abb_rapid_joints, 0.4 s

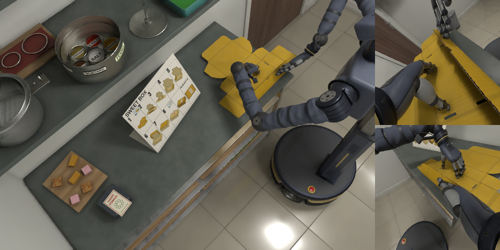R joints 98 44 -145 131 165 17 -29, 313 -52 891, -41 54 -74, 88 46 -15, 26, tips 55 104 75, 26 141 101, 5 150 106, -16 143 98, -40 121 88. L joints 45 23 -51 77 80 -75 -63, 523 56 836, 1 -2 -100, 13 99 -2, 96, tips 15 12 123, 21 -105 124, 4 -107 125, -13 -107 122, -28 -105 102. Torso joints 727. Base. Camera 44 1030 2392, 34 -31 -89, -79 -61 -9
T_ROB_R: MoveAbsJ [98.4,44.4,-145.4,131.2,164.9,16.7,-29.4], vmax, fine, tool0;
T_ROB_R: g_MoveTo 26.4;
T_ROB_R: Set_thumb [55.4,103.9,74.6];
T_ROB_R: Set_index [26.1,140.5,100.7];
T_ROB_R: Set_middle [4.6,150.1,106.2];
T_ROB_R: Set_ring [-15.9,142.8,98.4];
T_ROB_R: Set_little [-39.5,121.1,87.7];
T_ROB_L: MoveAbsJ [44.8,23.1,-50.8,77.4,79.7,-75.3,-62.8], vmax, fine, tool0;
T_ROB_L: g_MoveTo 96.0;
T_ROB_L: Set_thumb [14.9,11.7,122.7];
T_ROB_L: Set_index [21.2,-105.4,123.9];
T_ROB_L: Set_middle [3.7,-106.8,125.5];
T_ROB_L: Set_ring [-12.8,-106.8,121.7];
T_ROB_L: Set_little [-28.4,-104.6,102.1];
Set_torso [726.6];
Set_base [0.0,0.0,0.0];

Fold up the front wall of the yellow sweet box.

T_ROB_R: MoveAbsJ [104.9,38.8,-146.8,121.7,165.7,-2.7,-11.3], vmax, fine, tool0;
T_ROB_R: g_MoveTo 26.8;
T_ROB_R: Set_thumb [55.4,103.8,74.6];
T_ROB_R: Set_index [26.4,143.3,97.0];
T_ROB_R: Set_middle [4.6,153.1,102.2];
T_ROB_R: Set_ring [-20.4,146.0,95.5];
T_ROB_R: Set_little [-39.8,121.4,86.5];
T_ROB_L: MoveAbsJ [45.0,22.6,-51.6,76.5,78.8,-75.5,-62.5], vmax, fine, tool0;
T_ROB_L: Set_thumb [15.0,12.1,122.6];
T_ROB_L: Set_index [21.2,-106.1,123.7];
T_ROB_L: Set_middle [3.0,-107.0,125.8];
T_ROB_L: Set_ring [-13.0,-107.1,121.4];
T_ROB_L: Set_little [-28.3,-105.3,101.7];
